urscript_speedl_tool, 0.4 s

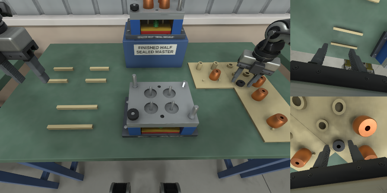R 401 397 391, 0 100 0, 87 0 -49, 48. L -299 246 255, 0 100 0, 100 0 0, 56. Base. Head 0 52. Camera 420, 0 79 62, 100 0 0

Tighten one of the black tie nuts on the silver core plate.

speedl(in_tool([-0.001, -0.002, 0.007, 0.00, 0.00, 0.00]), a=5) # right
rq_move(229) # right
speedl(in_tool([0.000, 0.000, 0.000, 0.00, 0.00, 0.00]), a=5) # left
rq_move(125) # left
set_base([0.000, 0.000, 0.000])
set_head([0.00, 0.00])
